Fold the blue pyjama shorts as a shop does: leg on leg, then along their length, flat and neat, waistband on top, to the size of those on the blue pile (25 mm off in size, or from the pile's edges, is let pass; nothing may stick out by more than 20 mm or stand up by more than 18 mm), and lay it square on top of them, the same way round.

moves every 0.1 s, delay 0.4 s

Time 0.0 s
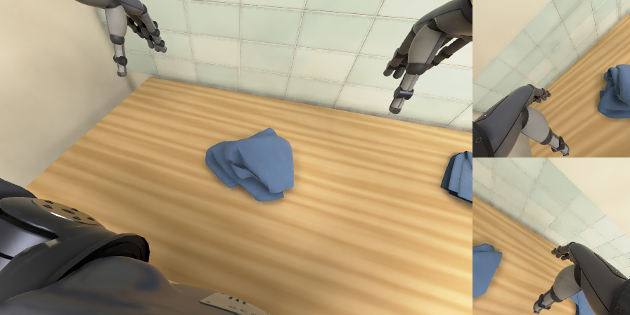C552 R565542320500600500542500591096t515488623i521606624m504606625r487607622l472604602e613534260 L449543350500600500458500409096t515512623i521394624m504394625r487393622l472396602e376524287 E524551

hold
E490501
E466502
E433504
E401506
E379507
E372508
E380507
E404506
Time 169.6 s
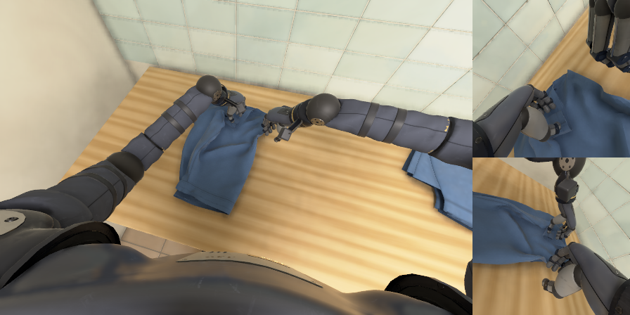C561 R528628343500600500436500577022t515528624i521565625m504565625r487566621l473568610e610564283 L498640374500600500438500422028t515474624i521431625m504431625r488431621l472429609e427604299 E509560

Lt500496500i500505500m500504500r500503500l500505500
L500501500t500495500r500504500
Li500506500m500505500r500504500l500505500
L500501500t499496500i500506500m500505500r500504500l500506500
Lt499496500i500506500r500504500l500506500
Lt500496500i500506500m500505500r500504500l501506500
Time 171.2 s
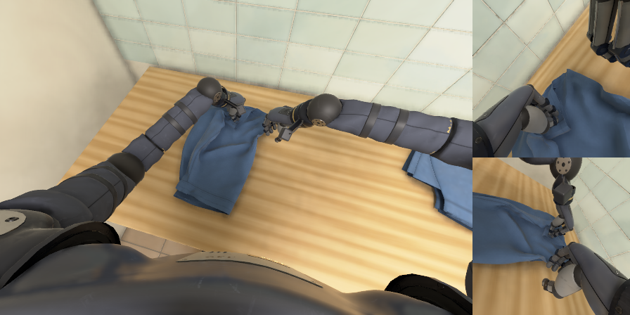C561 R529628343500600500437500577022t515528624i521565625m504565625r487566621l473568610e611564282 L497640374500600500438500422000t515461625i521451625m504448626r488444621l472449610e428605299 E509560

L496486507501488500500t503476490i498513495m501506497
L496487508500487500500t500498499i499500500m500498499r500499500l500496500
L496487508500487500500t502487495i498507497m500502498
L495488509500487500500t501500500i499500500m500498500
L494488509500488500500t502486495i499507497m500503499
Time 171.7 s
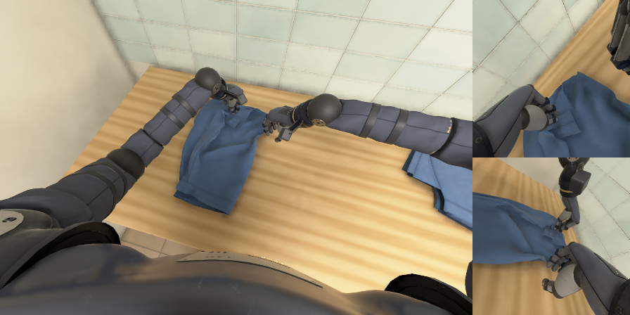C561 R529628343500600500437500577022t515528624i521565625m504565625r487566621l473568610e611564282 L495633377500600500447500415000t515458625i522449626m504451625r488451622l472451610e428603301 E509560

L495489509500488500500t503484494i499508497m500503499
L496491508500490500500t503482493i499510496m500504498
L497494506500493500500
L498497503t503486494i499510496
Lt503485494
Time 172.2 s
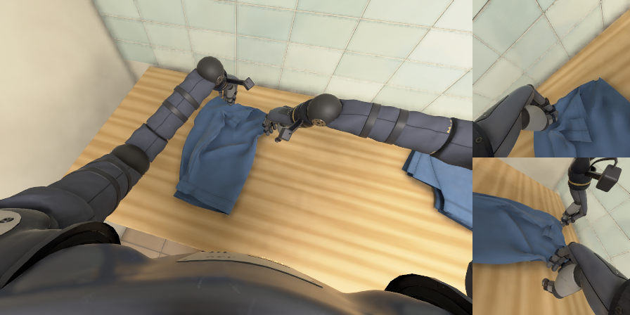C561 R529628343500600500437500577022t515528624i521565625m504565625r487566621l473568610e611564282 L493626382500600500469500405000t514457624i521449626m504450625r488449622l472447610e431602303 E509560

Lt503484493i499511495m501504498
Lt503481492i499512495
Lt504480491i499513494m501505497
Lt504477489i498514494m501506497
hold
Lt504476488i497515493m500507496
Lm500507496
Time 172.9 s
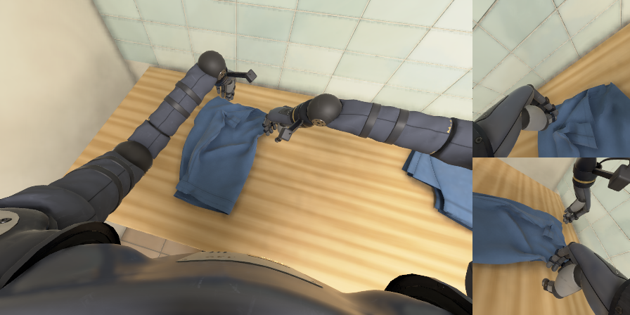C561 R529628343500600500437500577022t515528624i521565625m504565625r487566621l473568610e611564282 L492624384500600500477500403000t514454624i522449626m504450625r488449622l472447610e433600304 E509560

hold
Lt506477489i503517493
Li503518493
hold
Lt504479490i498515494m501506497
Lt503482491i498513494
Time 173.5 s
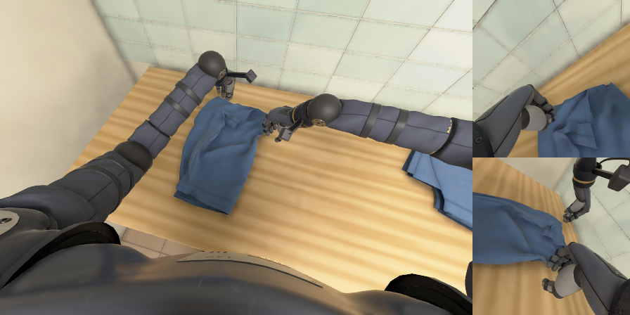C561 R529628343500600500437500577022t515528624i521565625m504565625r487566621l473568610e611564282 L492624384500600500477500403000t512454623i517446626m504450625r488449622l472447610e433600304 E509560

Lt503483492m501505497
Lt504482492m500506497
Lt504477488i497516493m500507496
Lt504475487i497517493m501508496
Lt504479489i497515493m501507496
Lt504482491i498515494m501506497
hold
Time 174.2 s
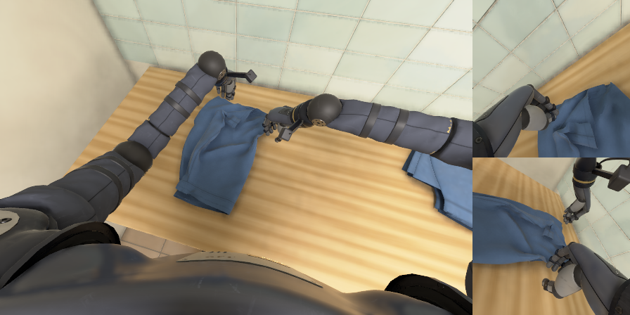C561 R529628343500600500437500577022t515528624i521565625m504565625r487566621l473568610e611564282 L492624384500600500477500403000t514452623i523448626m504450625r488449622l472447610e433600304 E509560

Lt504480490i495513494m501507497
Lt504483492i498514494m501506497
Lt505484493i500514494
hold
hold
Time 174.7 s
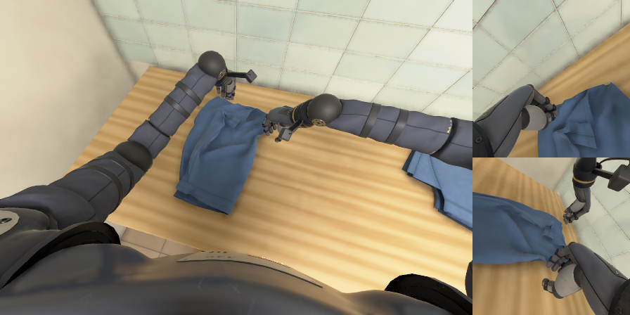C561 R529628343500600500437500577022t515528624i521565625m504565625r487566621l473568610e611564282 L492624384500600500477500403000t513451622i522449626m504450625r488449622l472447610e433600304 E509560

hold
Li497512495
hold
hold
Lt503486493i497512495
hold
hold
Lt503485493
Lt504484492i497513494
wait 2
Lt504482491i496513494m501507496
Lt504481490m501508496
Lt504480490i496514494
Lt505479489i498515493
Lt505481490
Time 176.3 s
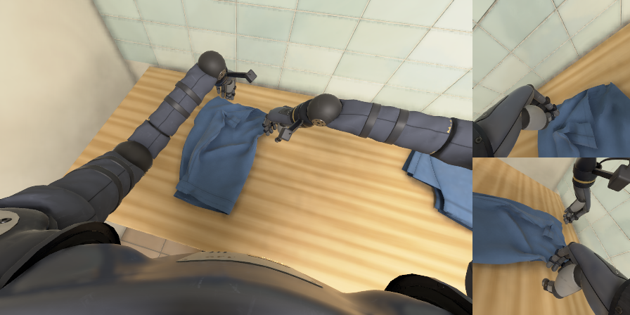C561 R529628343500600500437500577022t515528624i521565625m504565625r487566621l473568610e611564282 L492624384500600500477500403000t514450622i524450625m504449625r488449622l472447610e433600304 E509560

Lt506484493i502515494m501508496
Lt506483492i501515494
Rr500499500l500499500
R495500499500503500500t500505499i500498500m500499500 L501502497501503500500t504489495i499510496m500505497r500498500l500499500
R490500498500506500500t500501500i500501500m499500500 L501504494501507500500t503502500i500501498m500500498r500496500l500496500
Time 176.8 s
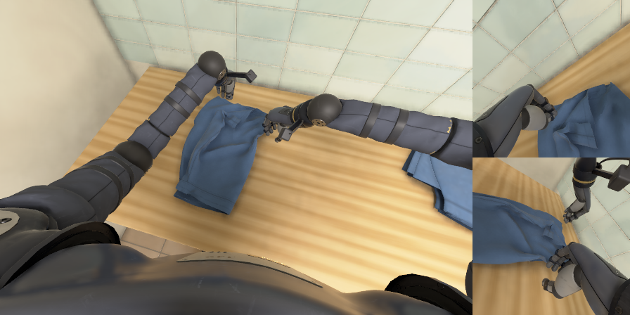C561 R529628343500600500437500577022t515528624i521565625m504565625r487566621l473568610e611564282 L492624384500600500477500403000t512450622i519448626m504448626r488449622l472447610e433600304 E509560

R484501496499510500500t501506499i500497500m500498500 L501506491500510500500t502512502i500493500m500496499r500494500l500495500
R480502496500513500500t500499500i499500500m500499500 L501507489500513500500t502513502l500495500
R479503496500514500500i499500500 L502508489500515501500t502512503i500497500m500497500
R479504495500514500500t500497501i500501500 L503509489500515501500
R480505494500514500500 L504510489499515500500
